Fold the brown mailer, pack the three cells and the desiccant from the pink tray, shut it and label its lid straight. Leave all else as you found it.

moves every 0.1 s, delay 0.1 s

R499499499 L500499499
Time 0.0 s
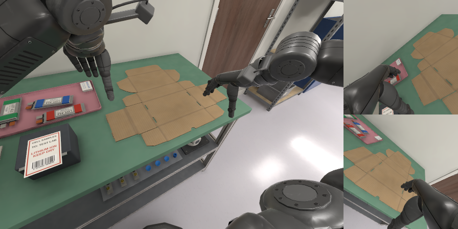C546 R547572337500600500448500585096t515488623i521606624m504606625r487607622l472604602e623513270 L463554328500600500552500415096t515512623i521394624m504394625r487393622l472396602e419544267 E468538

B499497501
B497490502
R501499499 B494479505
B492468507
B489458510
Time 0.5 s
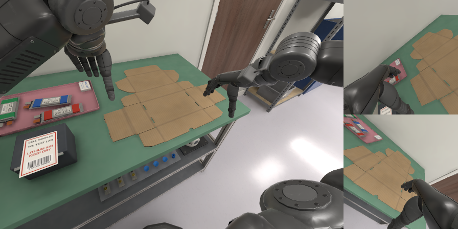C546 R548572337500600500448500585096t515488623i521606624m504606625r487607622l472604602e623513269 L463554328500600500552500415096t515512623i521394624m504394625r487393622l472396602e419543267 E468538

L503499500 B487451511
B485445513
B485441514
B484440514
B484440514
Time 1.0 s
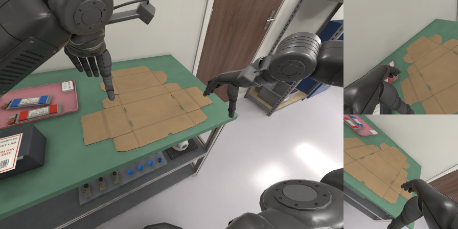C546 R548572337500600500448500585096t515488623i521606624m504606625r487607622l472604602e620513268 L463554328500600500552500415096t515512623i521394624m504394625r487393622l472396602e416544267 E468538

B485442513
B486445513
B487452511
B489461509
B492470507
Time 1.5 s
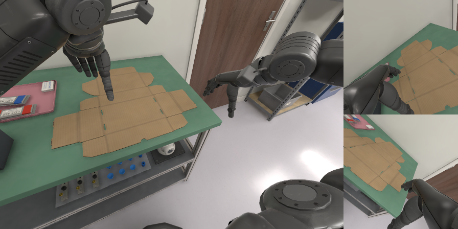C546 R547572337500600500448500585096t515488623i521606624m504606625r487607622l472604602e620513268 L462554327500600500552500415096t515512623i521394624m504394625r487393622l472396602e416544266 E468538

B495480505
hold
hold
hold
hold
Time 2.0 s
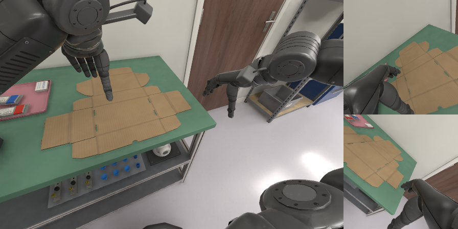C546 R547572337500600500448500585096t515488623i521606624m504606625r487607622l472604602e622513270 L462554327500600500552500415096t515512623i521394624m504394625r487393622l472396602e418544267 E468538

hold
hold
hold
hold
hold
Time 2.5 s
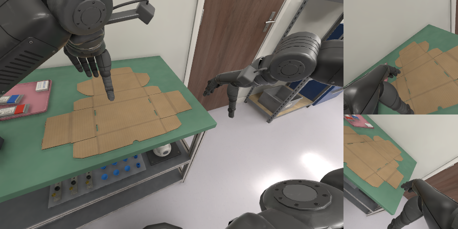C546 R547572337500600500448500585096t515488623i521606624m504606625r487607622l472604602e622513270 L463554328500600500552500415096t515512623i521394624m504394625r487393622l472396602e419544267 E468538

hold
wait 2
Li499500500m500505500r500501500
Li497500500m500529496r500518501l500505503
Li495500500m501553477r501547490l503533506
Li495500500m502552460r502563461l507560489
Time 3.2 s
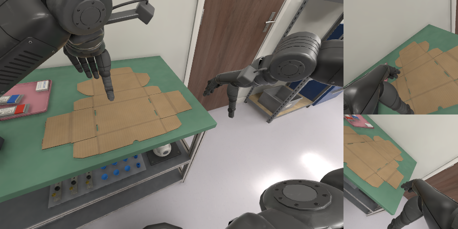C546 R547572337500600500448500585096t515488623i521606624m504606625r487607622l472604602e623513270 L463554328500600500552500415093t515512623i519394624m504413624r488405623l472399604e419544267 E468538

Lm502531455r502544450l507557460
Lr501518457l502529455
hold
Lm500501497r501500493l501499489
Ll501500496
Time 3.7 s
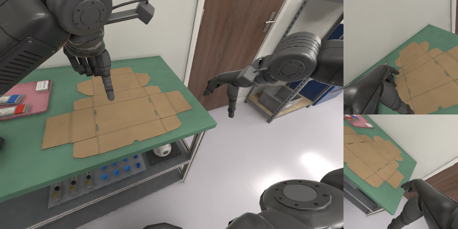C546 R547572337500600500448500585096t515488623i521606624m504606625r487607622l472604602e623513270 L463554328500600500552500415072t515512623i515395624m506456575r489460568l478461564e419544267 E468538

Ll501500497
Ri499500500m500495500r500499500
Ri497500500m500471496r500482501l500495503 Ll500500499
Ri495500500m501447477r501452490l503467506
Ri495500500m502448460r502438461l507440489
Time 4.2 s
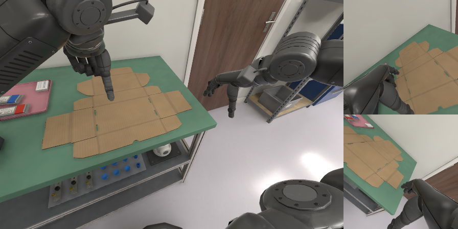C546 R547572337500600500448500585093t515488623i519606624m504587624r488595623l472601604e623513270 L463554328500600500552500415072t515512623i515395624m506456574r491460567l479461560e419544267 E468538

Rm502469455r502456449l507443460
Rl502471455
Rr501498481
Rm500499497l501501489
Rr500500495l501500495
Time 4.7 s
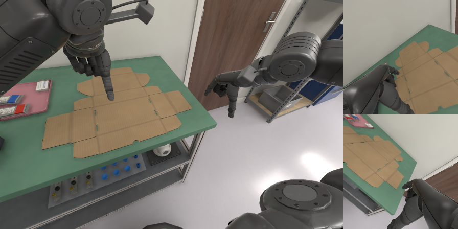C546 R547572337500600500448500585072t515488623i515605624m506544575r490540569l478540563e623513270 L463554328500600500552500415072t515512623i515395624m506456574r491460567l479461560e419544267 E468538

hold
R500499500
R500498503500499501500
R502498509500499503500e505513506
R503498515500498504500e508521509
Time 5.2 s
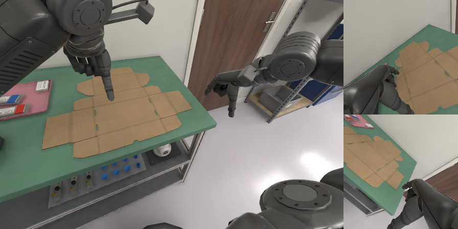C546 R547572338499600500447500585071t515488623i515605624m506544574r490540566l479539559e623513270 L463554328500600500552500415072t515512623i515395624m506456574r491460567l479461560e419544267 E468538

R504499520500497505500e509527513
R503501524500496506500e508531517
R502503528500494507500e507535521
R500507531500492507500e504540526
R497510534500491507500e500543531
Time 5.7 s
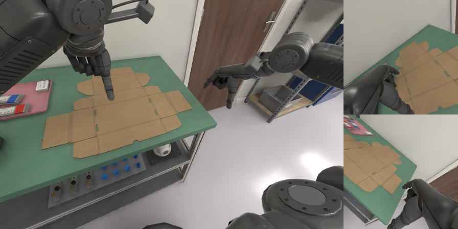C546 R549573348490600499443495582071t515488623i515605624m506543574r490540566l479539559e626526277 L463554328500600500552500415072t515512623i515395624m506456574r491460567l479461560e419543267 E468538

R491514536500489507500e494543536
R485516537501486506500e488542540
R477519537502484505500e481539544
R469518537503482504500e474536546
R461518534503481502500e467529547
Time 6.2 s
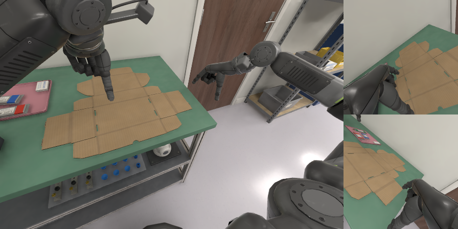C546 R542581367479598496426487566071t515488623i515605624m506543574r490540566l479539559e622547295 L463554328500600500552500415072t515512623i515395624m506456574r491460567l479461560e418544267 E468538

R455515531505479501500e460520548
R449510528507478500500e455512546
R447506525509477498500e452507542
R446501522510478497500e449500539
R448497518511479496500e449493534
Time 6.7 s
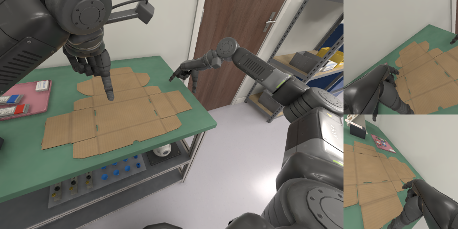C546 R519587382481598497408483534071t515488623i515605624m506543574r490540566l479539559e603556317 L463554327500600500552500415072t515512623i515395624m506456574r491460567l479461560e419543266 E468538

R450492516512480496500e451487528
R455488513512481495500e453484522
R461485510512484495500e458484517
R466484508511486496500e462483513
R471484506510488496500e468484509
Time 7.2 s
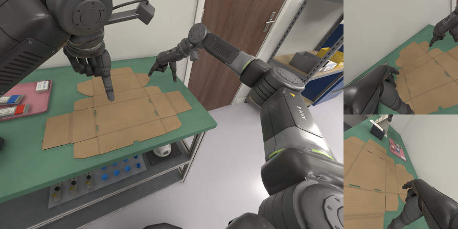C546 R498583390487599510401487501071t515488623i515605624m506543574r490540566l479539559e580551330 L463554327500600500552500415072t515512623i515395624m506456574r491460567l479461560e419544267 E468538

R478486504508491497500e474486507
R484489502507493497500e481490504
R491492501e488493502
R496495499502498499500
hold
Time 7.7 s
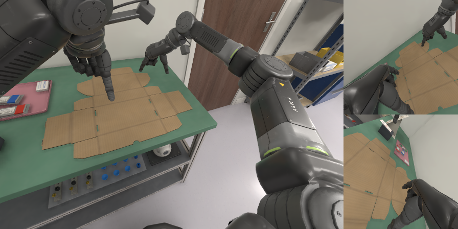C546 R489579392490598519401492487071t515488623i515605624m506543574r490540566l479539559e569544333 L463554327500600500552500415072t515512623i515395624m506456574r491460567l479461560e419543267 E468538

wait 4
R500498498
R500497497
hold
hold
hold
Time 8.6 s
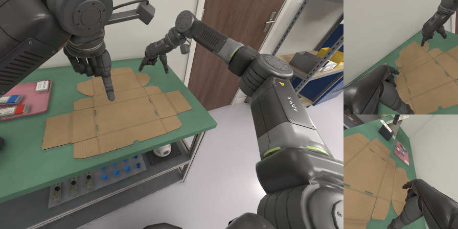C546 R489578392490598519401492487071t515488623i515605624m506543574r490540566l479539559e569544333 L463554327500600500552500415072t515512623i515395624m506456574r491460567l479461560e419544267 E468538

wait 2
R500503499t500502501i500498501 L490504505501508501500t500498501i500502501e487497493
R500508500i500494502 L479509512502518503500i500505502e473494484
R500514502t500505501 L465516521503528504500t500495501e460495474
R500517503t500504501i500494501 L458519526503535505500t500495501i500507502r500500499e461506472
R502519503t500516504i500484503m500500498r500500498l500500498 L453523529504539506500t500484503i500517503m500500497r500500497l500500498e466519475
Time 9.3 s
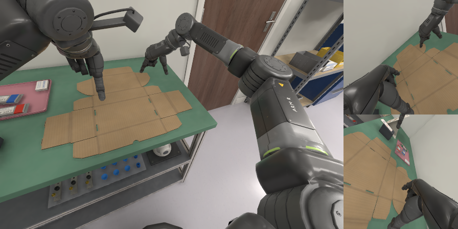C546 R489581392490598519401492487067t515490624i515601625m506543574r490540566l479539559e568545333 L457557332497600501534503406068t515510624i515399625m506457574r491460567l479461560e411542261 E468538

R503520503t500505501i500497500m500500499r500500501l501500500 L452524530504541506500t500495501i500503500m500500499r499500500l501500500
R503520503t500507499i500499499m500500501r500500501l500500501 L452524530504541506500t500493500i500499499m500500501l500500501
R502519503t500503498i500501498m500500501r500500501 L452523530505541506500t500497499i500498498m500500502r500500501
R501518502t500505496i500493493 L454525528505538505500i500507494
R501517502501500500500i500496498 L454528527505536505500t500498497i500508493
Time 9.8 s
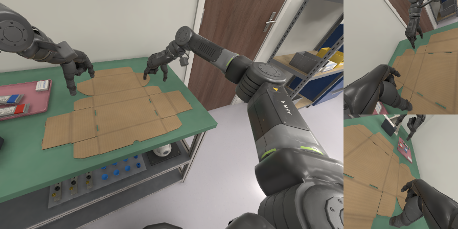C546 R491591395490598519401492487051t515502625i515593626m506543574r490540566l479539560e569550333 L434569347491599510469507405051t515497626i515406626m506457574r490460566l478461560e400551253 E468538

R501517502t500505493i500495493 L459536524504531505500t500495492i500506492
R502518502t500504493i500496492 L463545520503526504500t500493489i500504492
R502518502t500509486i501491485 L471553514502517503500t500493487i500504492
R502517502t500505491i500496492 L478557508502509502500i500504493
R501514502t500505492i500496494 L486550503t501494493i501504494
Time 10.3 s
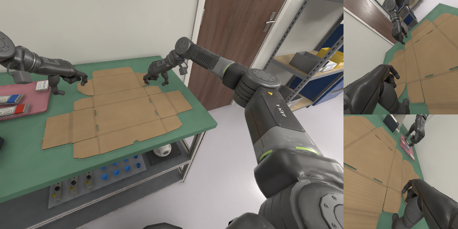C546 R491600396490597520401492487036t516511615i515581613m506544574r490540566l478539560e568554333 L416588358492598519428508431037t516489614i515418614m506456574r490460566l478461560e408558259 E468538

R501510501t500502500i500498500 L490539500t500498498i500502499
R500505500t500508499i501492497m500500497r500500498l501500498 L495522499t500493499i501506500m500500498r500500498l501500498
Rt500502498i500499499m500500501r501500500l501500500 L498510499t500499498i500502499m500500499r499500500l501500500
Rt501506497i501496498m500500499r500500499l500500499 Lt500496499i501504498r500500499l500500499
Rt500498499i499503501m500500502r500500501l500500501 Lt501488496i502512494m500500497r500500498l500500498
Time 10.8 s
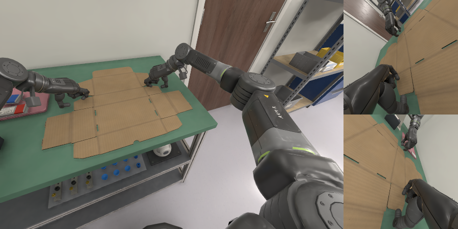C546 R492605397490597520401492487024t516520608i516573607m506544573r490540565l479539559e567557333 L411605360491597521427508433026t516482608i516425609m506456573r490460565l479461559e411565260 E468538

Rt500498500 Lt500501499i500499499m500500501r500500501l500500501
Rm500500501 Ll500500501
Ri500501500
L500498497
L500497496
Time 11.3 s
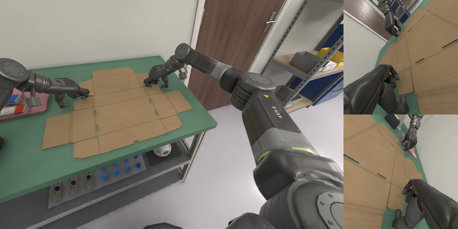C546 R492605397490597520401492487027t516518607i516576608m506543575r490540566l479539560e567557333 L411605360491597521427508432026t516482606i516424607m506457574r490460566l478461560e411565260 E468538

R500498498
hold
hold
R500506497e499501500 L502507498
R500513497e498504500 L504514497
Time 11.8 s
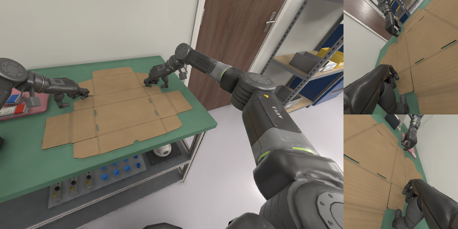C546 R492605397490597520401492487027t516518607i516576608m506543575r490540566l479539560e567557333 L411605359491597521427508432027t516483606i516424607m506456574r490460566l478461560e410565260 E468538

R500513497 L503514497499501499500
R500506498 L502506498
R499501497 L502500499500500500500
R498501497 L503500499
R495501496 L503500500
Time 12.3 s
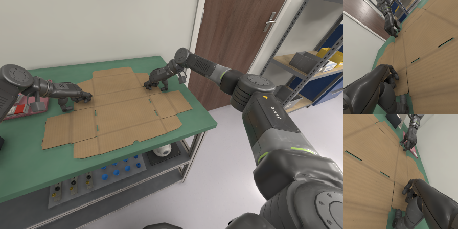C546 R492609397490597520401492487027t516518607i516576607m506543575r490540566l479539560e567558333 L412610359492598520426507433027t516483606i516424607m506456574r490460566l478461560e411567260 E468538

R494501495 L505499501
R496501492 L506499497i500500501
R499501488 L507499492
R503501481t503501499 L510499485e482510484
R507501475 L513499479t502498499e478512479
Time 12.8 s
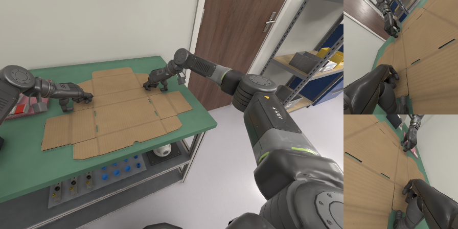C546 R491609395490597520401493487028t513516607i516576607m506543575r490540566l479539560e569558333 L414609358491598520427507433029t515484607i516424608m506456574r490460566l478461560e410569259 E468538

R509501472 L515499475e478512477
R509501473t504502499 L515499475t503497499
R506501477t504502499 L513500480
R504501483t504502499 L510500486
R500501489t504502499 L507500492t501498500i500502499
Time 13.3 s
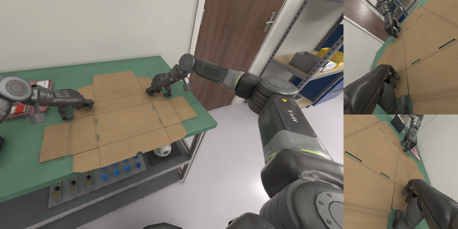C546 R496609385490597521401492487028t515517607i516576607m506543575r490540566l479539560e581557330 L418609348491597520427507432029t515484607i516424608m506456574r490460566l478461560e400574249 E468538

Lt501496499i501505498m500500498r500500498l501500498
R497501496 Lt501494499i501507498m500500497r500500497
Rt504503499 Lt502498499i500498501m500500501r500500501l501500500
Lm500500502r500500502
Lt503498499i499495501l500500502
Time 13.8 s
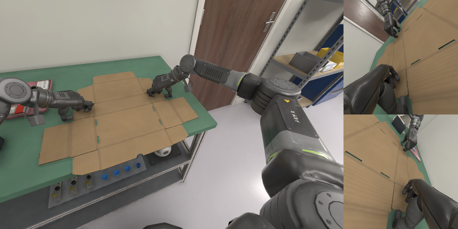C546 R497609384490597520401492487028t516517607i516576607m506543575r490540566l479539560e582557329 L419609347491598520427507433027t514484607i517427607m506457573r490460565l479461558e399575247 E468538

hold
Rt504503498 Lt503497498
R496499496 L504498500501500499500t504497498
R496497496500500501500 L504496500
R496495495500500502500 L505493500501501498500
R496492495 L506490500502501498500t503496498
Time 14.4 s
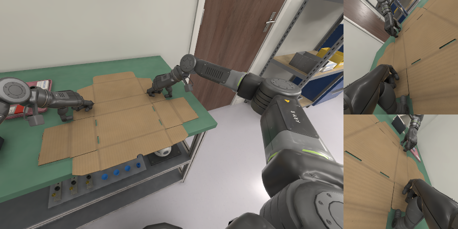C546 R497609384490597520401492487027t517517607i516576608m506543575r490540566l479539560e582557329 L419609347491598520427507433029t516484607i516424607m506456574r490460566l479461560e398575247 E468538

R495489495499500503500 L506488500t502496497
R494487495499499503500t501503498 L506487500502500497500
R493487495499499503500 L507487501502500497500
R491485494e496494502 L510486502502501497500t502496497
R488483493500500502500t501504497e496491502 L513484504
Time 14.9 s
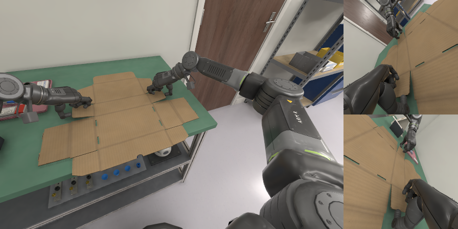C546 R497605383486597520402489486028t517517607i516577608m506543575r490540566l479539560e584557328 L419605347494597522426511433028t517483607i516424607m506456574r490460566l479461560e398574246 E468538

R483481491 L517482506
R480482489t500504497 L521482508t501496497
R479484490t499500500 L520485508
R481483490t498497501 L518483507t499501500
R479484488 L521486507t498504502
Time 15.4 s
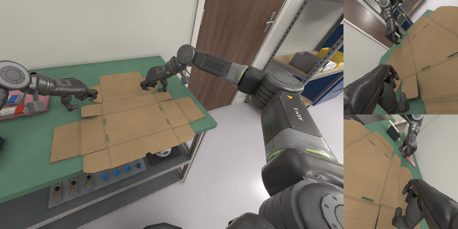C546 R489597380484597519402487486024t517520605i516577608m506543575r490540566l479539560e581553329 L427597350496597523426513434023t518478604i516424607m506456574r490460566l479461560e400570250 E468538

R478489487t499498501 L523488509
R476493487t500500501i500498499 L524494509t499501501i500501500
R476498487t500504499i501495498m500500498r500500498l500500499 L524498509501500500500t500496500i501504499m500500498r500500498l500500499
R478503488500500502500t501504500i501495500m500500499r499500500l500499500 L522503508502500498500i501505500m500500499r500500499
R480507488500499505500t501504500i501496501m500500501r500500501 L520507506504501496500t501496500i501505500m500500501e507507504
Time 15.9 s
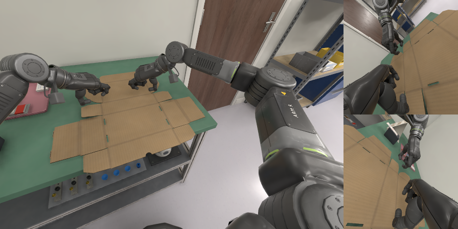C546 R479594375484597519402487486025t516519606i516574607m506544574r490540566l479539560e576551331 L437594355496597524426513434025t516481606i516425607m506456574r490460566l479461560e405568256 E468538

R485513489499498508500t501508500i501492501m500500501r500500501 L517512504506501494500t501492500i501508501m500500501r500500501e503515499
R490516491499497511500t501508500i501490500l501500500e503517499 L512517501508502493500t501492500l500500501
R494521493499498512500t501508500i501489500 L508521499508502492500t501492500i501508500
R496520495499498512500t500506500i500495500 L505520499508502491500t500494500
R497518496499498509500t500506500i500497500 L504518499506502493500t500495500i500505500
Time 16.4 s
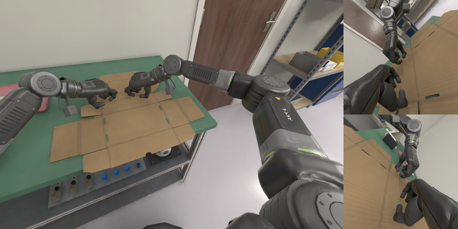C546 R472601370469594517405472483007t518530606i518561608m506543574r490540566l479539560e576557331 L445601357507594534426527438008t518469606i518437608m506456574r490460566l478461560e407575254 E468538

R497514497t500498499i501496498m500500499r500500499l500500499 L503515499t500503499i500503499r500500499l501500499
R497509497t500496500i500498500m500501500r500501500l500501500 L502510500t500497497i501509496m500500497r500500497l501500498
R498504498t500501500m500500501r500501500 L502504499t500500501i500501500m500500501r500500499l501500500
Rt500503501m500500501r500500501 Lt500498501m500500501r500500501l500500501
Rt500504500 Lt500501500i500500501l500500501
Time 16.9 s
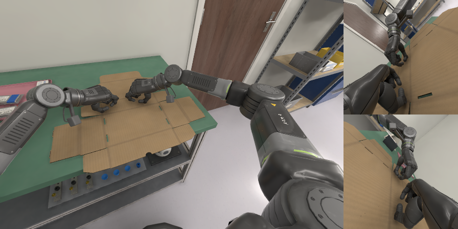C546 R471607370464592516408466482005t517531606i518558608m506544574r490541566l479539560e577563330 L447606358512592537427533440000t517466605i519444606m506457573r490460564l479461559e408582252 E468538

Rt501504497i501495497m500500499r500500499l500500499 Lt501494496i501507497m500500498r500500498l500500498
R500497499t501507496i502492496m500500498r500500498l500500498 L500498499t500502500i499496500m499500500r500500501l501500500
R505492499498499497500t501503498i501496498 L500493498497502500500m500500501r500500501l500500501
R512486500496497495500t499498501i499504501m500501500r500499500l500499500 L502487497494504500500i499493502m500500501l500500501
R520479502493496492500t499488503i498514503m500500501r500500501l500500501 L503479495490506500500t500507501i499492501
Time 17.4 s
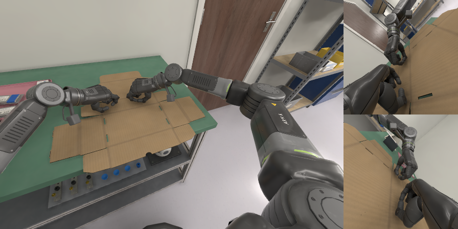C546 R472605370465593514407468481000t518538604i520553605m506543573r490540565l479540558e577563330 L447605358512593535426532441004t518467606i518439607m506457574r490460566l479461560e408581253 E468538

R525475503491494489500t499494503i498507503 L503475493486507501500t500503500i500497500
R531473506490494487500t500493502i499508501e493479504 L496473491484507501500t499508500i499493500
R537476511491494487500t499492501i499509500e492480504 L487476489484507502500t499510501i499490500
R546487520494496488500t499489500i499513499e496486502 L469487486488505503500t498510502i498490500
R549499526498497490500t499490501i499510500e497494501 L455499484492503505500t499507500
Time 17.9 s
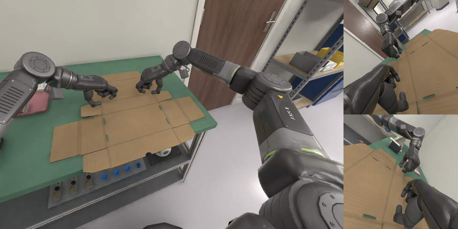C546 R487595373482598498404482477015t517525607i517569608m506544574r490540566l478540559e576555331 L444595353513599511419517444021t517478607i517428608m506457574r490460566l479461560e412568261 E468538

R547512527500499492500t499494499i499505500e499500500 L449512484495501505500
R539518524501500494500 L456518487497500504500t500501499i500499500
R525524515501500496500 L472523491498500503500
R510524506 L489524495
R500523499 L499521498
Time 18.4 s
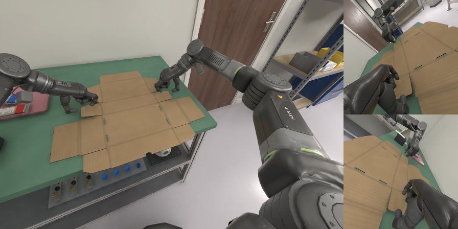C546 R505603384492600498404491475027t516518606i516576608m506544574r490540566l478540559e576555331 L426602348507600504418508444027t516482607i516424608m506457574r490460566l479461560e409566259 E468538

R498521498 L502517499
R497513498 L503510500
R497505497 L504504500
R495501496 L505501501
R494501496 L506500501
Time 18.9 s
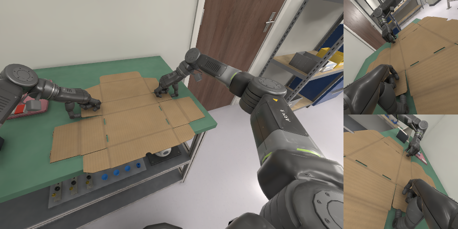C546 R505610384492600498404492475027t516518606i516576607m506544574r490540566l478540559e575559331 L426609348507600504417508444027t516482607i516424608m506457574r490460566l479461560e410569259 E468538

R494501496t501500500i500501500 L504499501
hold
R495499497 L503498500
R495496497500500501500 L503497500500500499500t501498499
R495492496499500503500t501502500 L503492500501500498500
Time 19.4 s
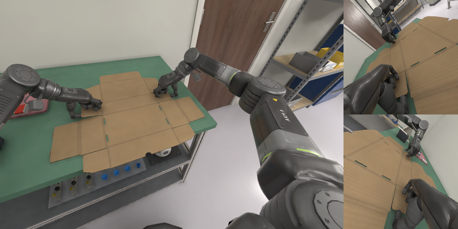C546 R504609384493600499403493475029t516516607i516577607m506544574r490540566l478540559e574559331 L427609349506600504418508444029t516484607i516424607m506457574r490460566l479461560e411569260 E468538

R495487496499500504500 L504488499502500497500
R495484496499500504500t501503499 L505485499503500497500t500498499
R497484497500500503500 L503485499502500497500
R494483495e499493501 L505483501
R491482494e497491502 L508481502
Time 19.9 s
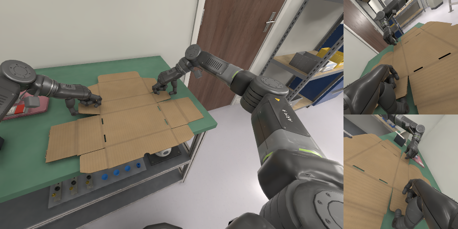C546 R502605383488599497404488475027t517518607i516577607m506544574r490540566l478540559e575558331 L429605349511599507418513444027t517482606i516424608m506457574r490460566l479461560e410569259 E468538

R488481493t499499500e495491502 L512481504
R485482492e493493502 L515481505
R482483491 L518483506t499501500
R480485489 L520485507
R477488488 L523488508
